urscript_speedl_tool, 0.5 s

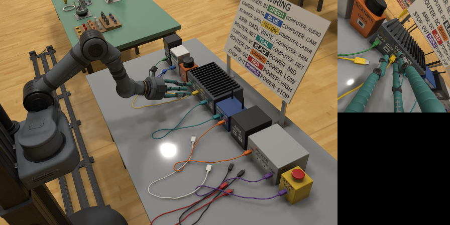R -26 890 1125, 82 42 37, 38 -91 18, 31. Base. Camera 963, -8 67 74, 99 12 0

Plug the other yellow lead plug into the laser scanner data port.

speedl(in_tool([0.081, -0.022, -0.052, 0.00, -0.58, 0.27]), a=5)
rq_move(192)
set_base([0.000, 0.000, 0.000])
